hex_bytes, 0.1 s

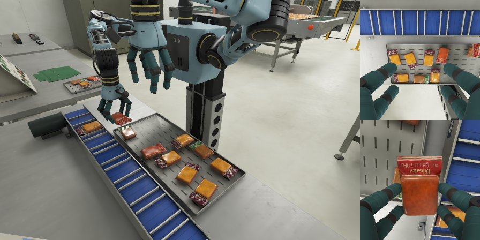R -244 416 685, 0 100 0, -65 0 -76, 48, tips 19 -32 131, 19 32 131, -19 32 131, -19 -32 131. L -71 188 474, 0 100 0, -64 0 77, 63, tips 19 40 131, 19 -40 131, -19 -40 131, -19 39 131. Base. Camera 1388, 0 54 84, 100 -1 0

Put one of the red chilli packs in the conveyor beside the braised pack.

75F8698047FC8069EFB4B8008008008008008008008008008008008008008008008008008006E7800800800800800800800800800800800800800800800
